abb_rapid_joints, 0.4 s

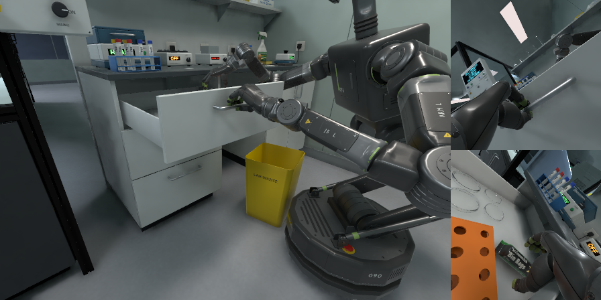R joints 77 41 -38 109 35 -88 28, 652 -244 787, 21 -16 -96, 97 15 19, 74, tips 15 2 124, 21 91 125, 4 91 125, -12 92 122, -27 93 108. L joints 40 58 -33 128 31 -7 29, 539 108 795, 58 -62 -53, -37 38 -85, 0, tips 15 -39 124, 21 -51 126, 5 -49 123, -13 -49 122, -28 -55 109. Torso joints 80. Camera 545 807 950, 4 -91 -42, -100 -5 1
T_ROB_R: MoveAbsJ [76.7,41.3,-38.0,108.5,34.8,-88.4,28.4], vmax, fine, tool0;
T_ROB_R: g_MoveTo 74.3;
T_ROB_R: Set_thumb [15.0,2.1,124.2];
T_ROB_R: Set_index [21.0,91.4,125.4];
T_ROB_R: Set_middle [4.1,91.4,125.3];
T_ROB_R: Set_ring [-12.4,92.2,121.7];
T_ROB_R: Set_little [-27.3,93.5,107.6];
T_ROB_L: MoveAbsJ [40.4,57.7,-32.8,127.8,31.5,-7.2,29.0], vmax, fine, tool0;
T_ROB_L: g_MoveTo 0.0;
T_ROB_L: Set_thumb [15.2,-38.9,124.0];
T_ROB_L: Set_index [21.4,-50.7,125.7];
T_ROB_L: Set_middle [4.8,-48.6,122.6];
T_ROB_L: Set_ring [-13.4,-48.8,122.3];
T_ROB_L: Set_little [-28.1,-55.1,109.4];
Set_torso [79.6];

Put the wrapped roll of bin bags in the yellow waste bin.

T_ROB_R: MoveAbsJ [77.7,39.4,-39.9,106.0,32.8,-89.0,27.8], vmax, fine, tool0;
T_ROB_R: Set_thumb [15.2,1.9,124.0];
T_ROB_R: Set_index [21.0,91.5,125.4];
T_ROB_R: Set_middle [4.0,90.9,125.3];
T_ROB_R: Set_ring [-12.5,91.8,121.7];
T_ROB_R: Set_little [-27.1,93.5,107.8];
T_ROB_L: MoveAbsJ [40.2,57.8,-32.3,127.9,31.6,-7.3,29.3], vmax, fine, tool0;
T_ROB_L: Set_thumb [21.2,-79.7,100.4];
T_ROB_L: Set_index [18.2,-26.8,113.7];
T_ROB_L: Set_middle [4.9,-43.4,119.6];
T_ROB_L: Set_ring [-11.1,-41.7,119.1];
T_ROB_L: Set_little [-27.0,-52.2,108.5];
